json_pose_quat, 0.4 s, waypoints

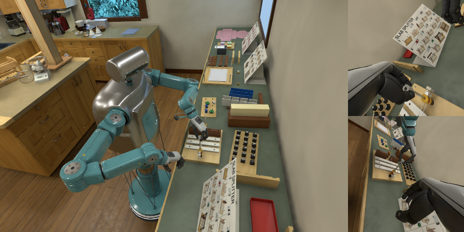R 346 -303 1075, 0 0 -100, 72 69 0, 33, tips 15 23 124, 22 71 125, 4 71 125. L 441 -61 1050, 0 -3 -100, -88 48 -2, 12, tips 16 -32 124, 21 -58 126, 4 -60 125. Base. Camera 559 -869 1893, -24 74 -63, 97 23 -9
{"right": {"position": [0.346, -0.303, 1.075], "rotation": [0.001, 0.392, 0.920, 0.001], "gripper": 0.033, "thumb": [0.015, 0.023, 0.124], "index": [0.022, 0.071, 0.125], "middle": [0.004, 0.071, 0.125]}, "left": {"position": [0.441, -0.061, 1.050], "rotation": [0.005, 0.510, -0.860, 0.013], "gripper": 0.012, "thumb": [0.016, -0.032, 0.124], "index": [0.021, -0.058, 0.126], "middle": [0.004, -0.060, 0.125]}, "base": [0.000, 0.000, 0.000]}

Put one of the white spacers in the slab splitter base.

{"right": {"index": [0.021, 0.071, 0.125]}, "left": {"position": [0.438, -0.062, 1.047], "rotation": [0.002, 0.510, -0.860, 0.009], "gripper": 0.001, "thumb": [0.017, -0.045, 0.120], "index": [0.020, -0.049, 0.123], "middle": [0.004, -0.056, 0.123]}}
